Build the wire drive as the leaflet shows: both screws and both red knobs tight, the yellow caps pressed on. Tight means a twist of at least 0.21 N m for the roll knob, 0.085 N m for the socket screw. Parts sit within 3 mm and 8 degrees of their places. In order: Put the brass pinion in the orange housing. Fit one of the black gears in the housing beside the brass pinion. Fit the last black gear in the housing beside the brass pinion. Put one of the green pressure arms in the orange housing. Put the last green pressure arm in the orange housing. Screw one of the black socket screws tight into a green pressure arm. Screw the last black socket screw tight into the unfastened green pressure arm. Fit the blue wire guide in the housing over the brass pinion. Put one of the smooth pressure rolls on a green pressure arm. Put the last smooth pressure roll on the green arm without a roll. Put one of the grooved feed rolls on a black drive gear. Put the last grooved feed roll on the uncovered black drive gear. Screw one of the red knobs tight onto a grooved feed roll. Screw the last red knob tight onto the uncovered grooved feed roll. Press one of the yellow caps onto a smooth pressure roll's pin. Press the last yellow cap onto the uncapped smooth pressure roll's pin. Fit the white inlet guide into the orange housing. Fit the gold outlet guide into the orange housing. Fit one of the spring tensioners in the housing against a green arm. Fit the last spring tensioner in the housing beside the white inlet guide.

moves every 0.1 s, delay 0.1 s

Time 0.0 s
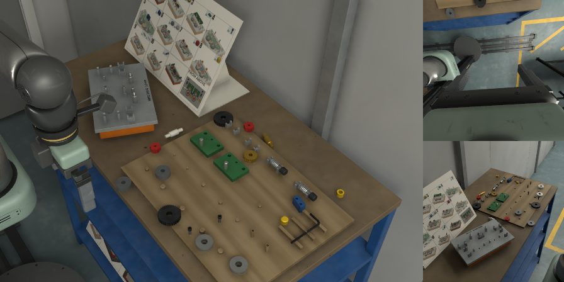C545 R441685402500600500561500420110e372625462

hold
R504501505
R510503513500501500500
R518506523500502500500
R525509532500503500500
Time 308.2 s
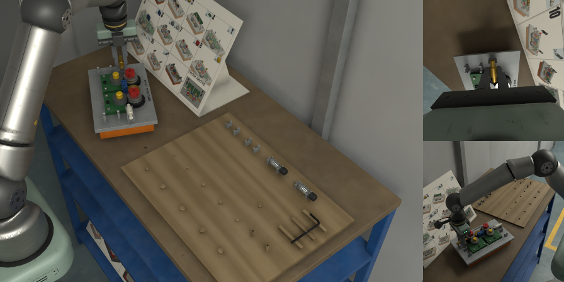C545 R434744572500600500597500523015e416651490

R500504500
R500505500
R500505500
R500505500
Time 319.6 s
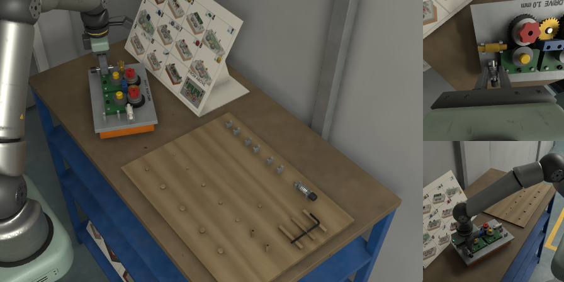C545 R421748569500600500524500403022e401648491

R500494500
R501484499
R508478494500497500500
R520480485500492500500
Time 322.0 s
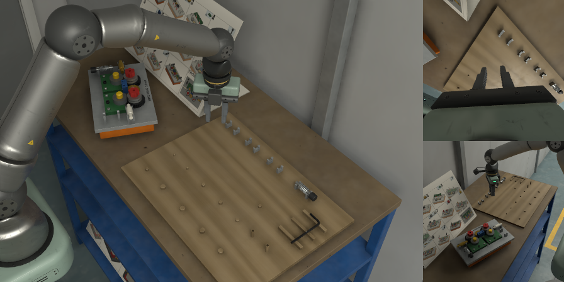C545 R507740503499600500599501490030e439642457

R542504468500482500500
R542504468500483500500
R541504467500483500500
R541503467500483499500
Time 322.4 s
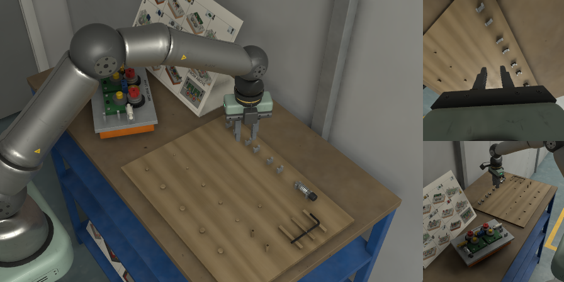C545 R527742487499600500598500520030e453651450

R542502467500483499500
R542502467500482500500
R541502468500483500500
R539503469500484499500
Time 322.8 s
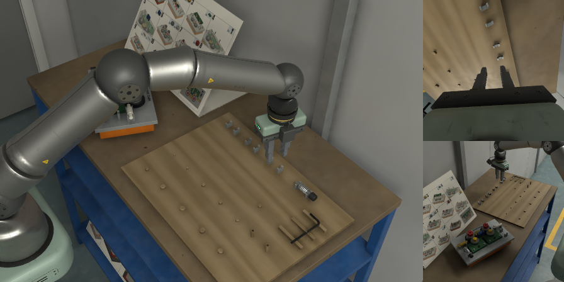C545 R546743473499600500589501545030e465662443

R532504475500486499500
R522508483500491500500
R511508492500495500500
R504504497
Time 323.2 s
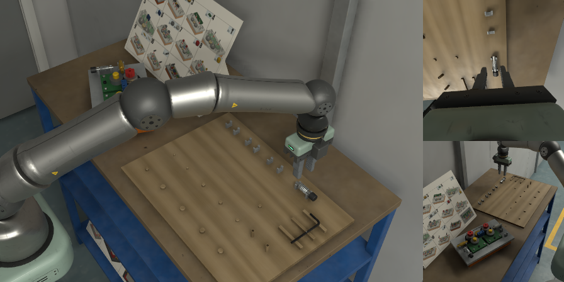C545 R558745463499600500580500560030e472672440

hold
hold
R500510500
R501520500
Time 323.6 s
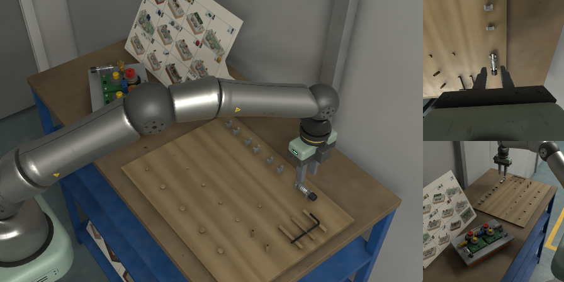C545 R559746463500600500579500561030e473672440

R501523500
R500520500
R499518499
R500516500
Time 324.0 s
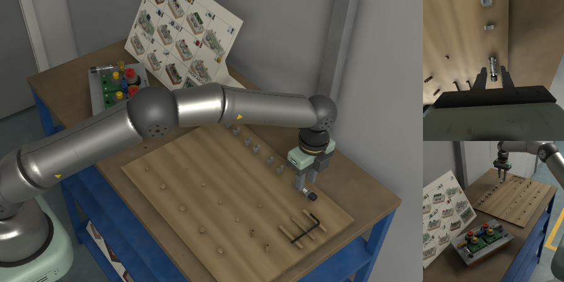C545 R559754463500600500579500561030e474674440

R500509500
R500503500
hold
hold
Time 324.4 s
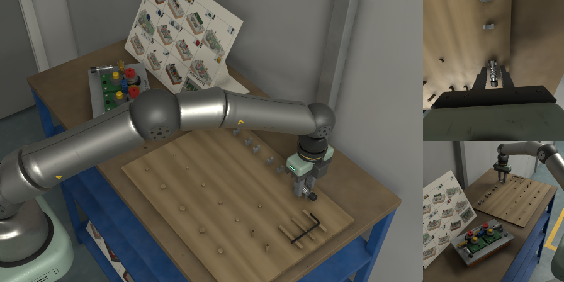C545 R559759463500600500579500561030e475676440

R500500500500500500477
hold
hold
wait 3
R500489500
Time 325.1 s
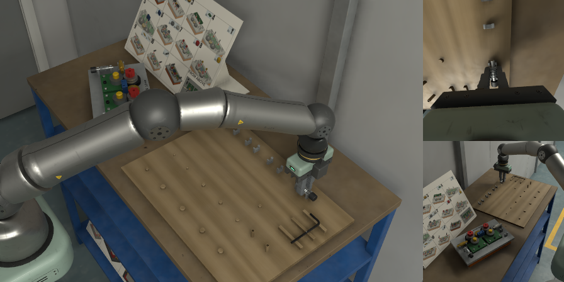C545 R559759463500600500579500561015e475676440

R498478501500501500500
R486474507500506500500
R472478513500512500500
R464483516500516500500e472461510
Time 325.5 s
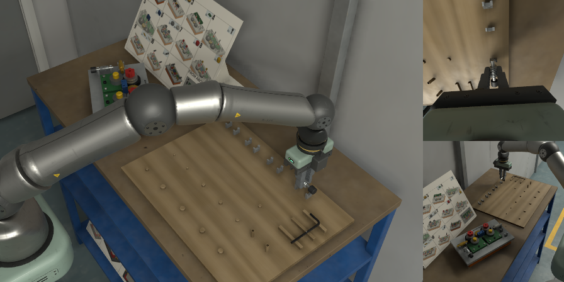C545 R556752464500600500582500558015e472671440

R460489518500519500500
R456493521500521501500
R452494521500522501500
R451493522500522501500
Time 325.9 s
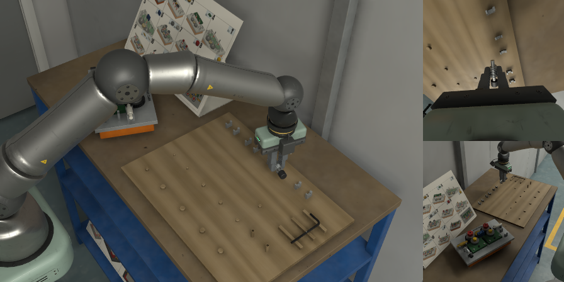C545 R536746473500600500596500529015e455651446

R451491522500522500500
R451489522500522500500
R452488521500522501500
R452488522500522501500
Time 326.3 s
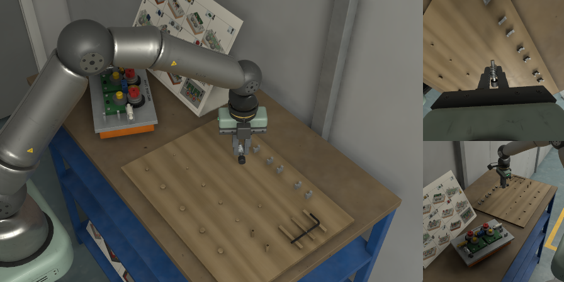C545 R514742482501600501600499495015e439640449

R452488522500522501500
R452491522500522501500
R452494522500522501500
R451497522500523500500
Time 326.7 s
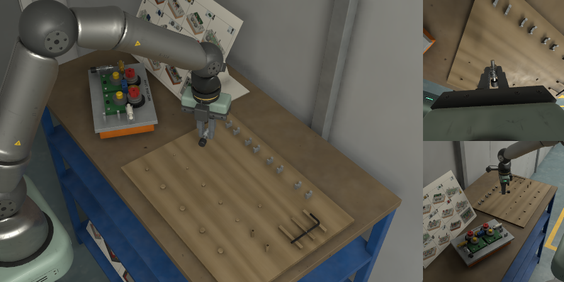C545 R493737492500600501593500462015e425632450

R451499522500523500500
R451500523500522501500
R451500523500522501500
R451500522500523500500
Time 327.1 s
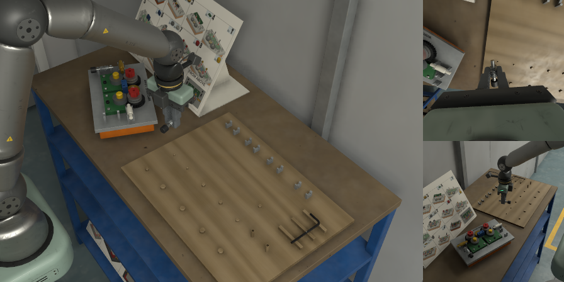C545 R474737500500600500577500436015e416629450

R451500522500523500500
R451500523500523501500
R452501523500523501500
R454505521500522500500
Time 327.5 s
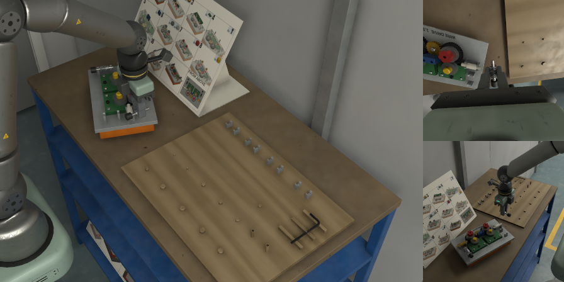C545 R449737511500600500547500412015e405627450

R458509519501519500500
R471513513501513501500
R486515506500507501500
R496510502
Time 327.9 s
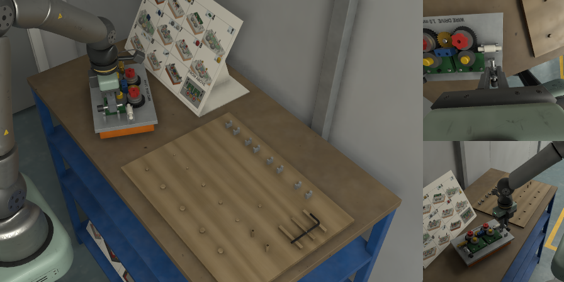C545 R434742518500600500524500403015e403628454

hold
R500500500
hold
hold
